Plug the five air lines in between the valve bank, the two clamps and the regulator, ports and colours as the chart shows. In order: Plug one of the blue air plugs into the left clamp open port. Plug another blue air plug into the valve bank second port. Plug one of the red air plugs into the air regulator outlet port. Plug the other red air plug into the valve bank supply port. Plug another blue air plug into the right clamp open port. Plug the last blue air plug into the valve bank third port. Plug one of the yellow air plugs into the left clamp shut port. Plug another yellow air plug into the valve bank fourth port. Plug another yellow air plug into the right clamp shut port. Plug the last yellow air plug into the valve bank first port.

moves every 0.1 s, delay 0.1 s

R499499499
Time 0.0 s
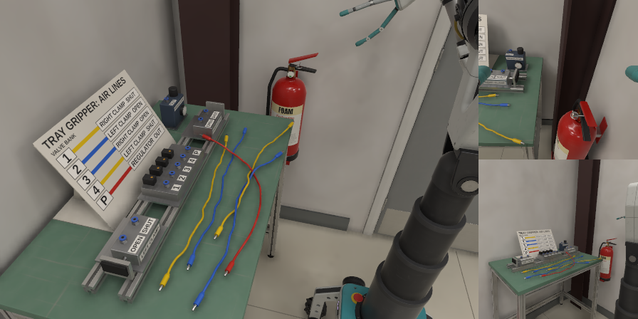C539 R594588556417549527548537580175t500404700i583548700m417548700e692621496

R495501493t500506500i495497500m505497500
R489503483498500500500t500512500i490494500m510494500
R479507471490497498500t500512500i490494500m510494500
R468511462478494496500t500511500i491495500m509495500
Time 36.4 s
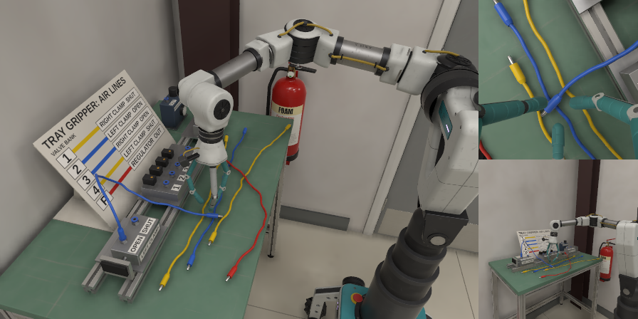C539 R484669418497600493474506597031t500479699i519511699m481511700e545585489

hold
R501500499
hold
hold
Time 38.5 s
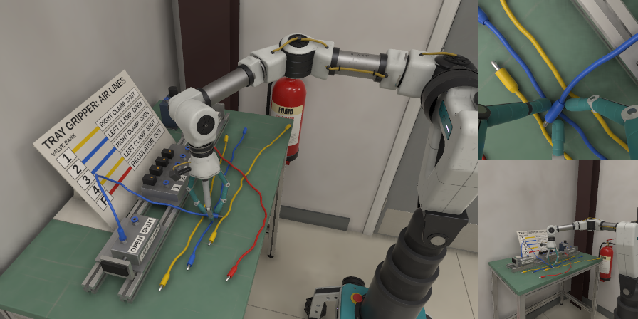C539 R484679418507600493491507599018t500485700i513508700m486508700e543593484

Rt500502499i498498499m502499499
Rt500513495i484490493m515491494
Rt500524489i470482484m529482485
Rt500532485i462476478m534478480
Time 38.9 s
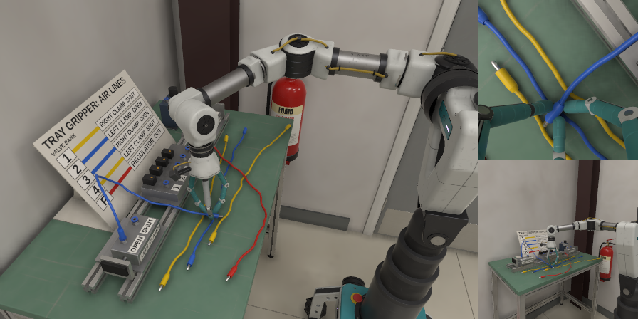C539 R484679418507600493491507599008t500487699i507508698m496506697e543593484

Rt500532485i468475480m524479485
Ri470474481m522478486
Rt500530487i472474481m527479483
Rt500523491i481478488m519483489
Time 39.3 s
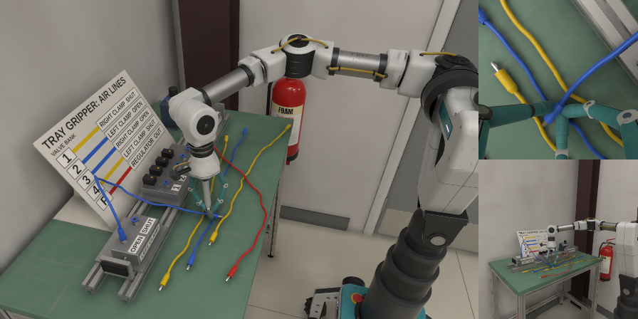C539 R484679418507600493491507599006t500488698i505508698m498507696e543593484

Rt500521492i483479489m517485490
hold
Ri482479489
R501497499
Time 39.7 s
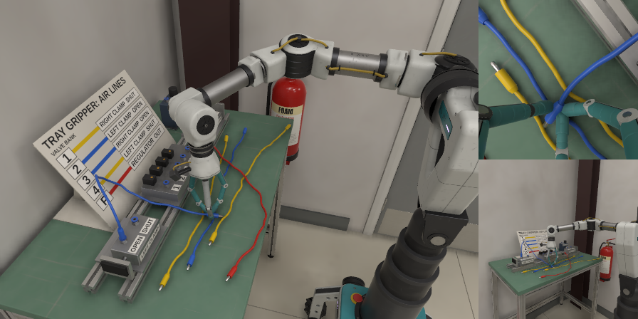C539 R484679418507600493491507599007t500487698i507507698m499507696e543593484

R500489500501501503500
R499479502502502508500
R497471507505505519500i482478489m515485491e510464520
R494467512506507528500
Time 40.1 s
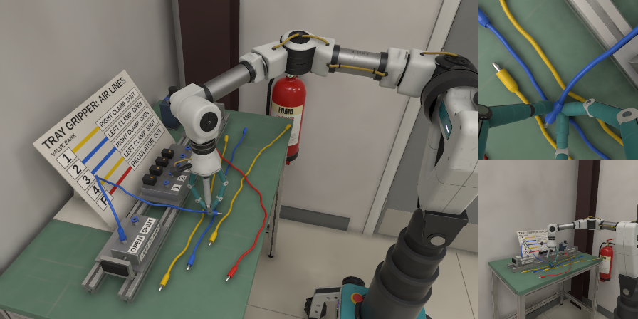C539 R483674419499600495493504600007t500487698i507506698m499506696e544587487

R491468518508508534500
R488470521507509536500
R483472526508509536500t500526490i478476486m518483489
R479471528509509536500t500529488i474474483m521481486
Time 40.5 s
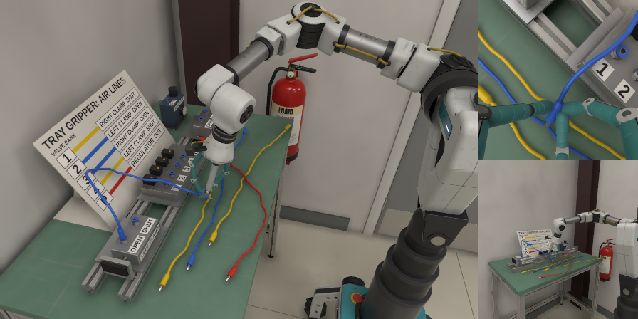C539 R476664427461592506503495600007t500487699i508506699m500506696e550571495

R476471528509511535500t500532486i471472480m524478483
R474471526509514533500t500531487m522478484
R477477520508518531500i469474480m520478485
R480483513507520530500i466477480m518481487
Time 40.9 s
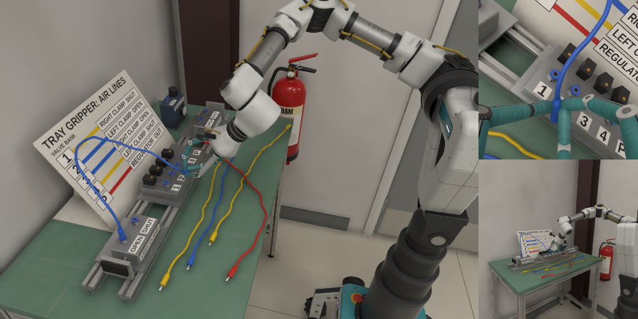C539 R466654437432570522521490597013t500489698i516499699m512502690e552562492

R482491507507523530500i458484479m509487493
R483498503506524530500t500518492i455496480m509490496
R482505503505522527500t500513495i478504493m505487497
R483509505504518522500t500486509i508520512m477502515
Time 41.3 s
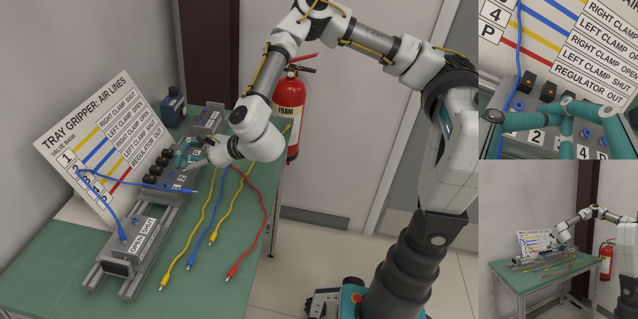C539 R459651441422544544547495588022t500510691i493482688m522499685e545567476

R488507504t500487509m476502514
Rt500497502i494511502m490494505
Rt500492504i501515504m482500507
Rt500493503m482500506
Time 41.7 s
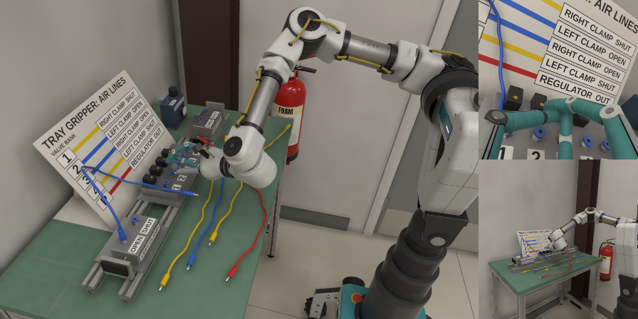C539 R456652443422534552555499583010t500505696i501487696m516501693e543572470

hold
hold
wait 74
R507494495497499494500t500492503i505508503m484503506
R513491492495497487500t500487503i509511503m480506506
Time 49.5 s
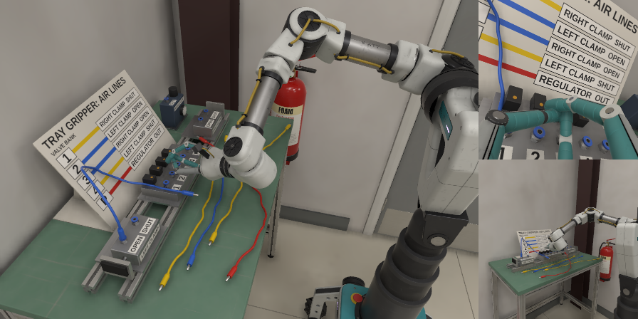C539 R456652443422534553555499583009t500505697i502487697m515502694e543572469

R513488492490496477500t500481503i514514503m474509506
R509491495487494469500t500480502i514515502m474509505
R502493498485494466500i507510500m484502501
R499497499484494465500i501509500m493499500
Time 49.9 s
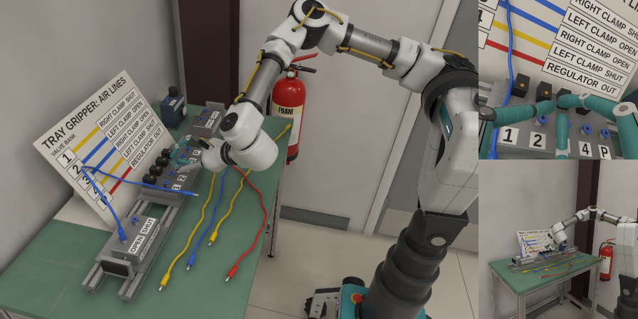C539 R460651441429554546552495585015t500486700i515500699m491510699e545568477

R498500496483495464500
R498502494482496463500
R500503489481497462500
R503504486481496462500
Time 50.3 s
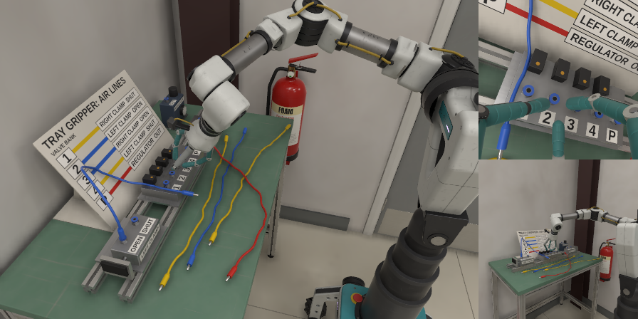C539 R461653440456585530544491589023t500482700i516508699m485509699e547571486

R505503482481493463500
R505502482482489466500
R503501484485484472500
R500503488487482478500
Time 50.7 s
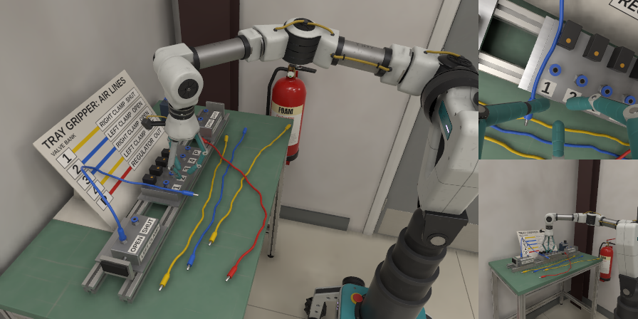C539 R465655434495599509535493594023t500482700i516509699m485509699e542582477

R500508492491483485500
R501513495494486490500
R502511497497491494500
R502507499
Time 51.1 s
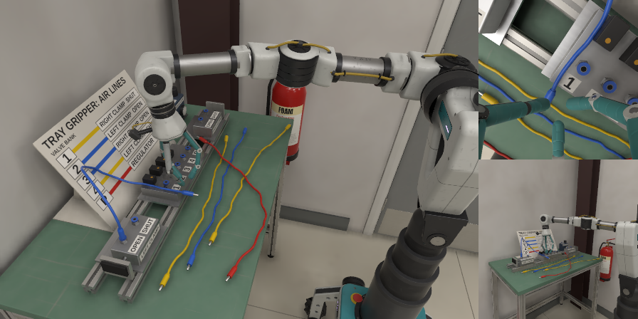C539 R466658430517598498514500599023t500482700i516509699m485509699e539591459

hold
hold
hold
hold
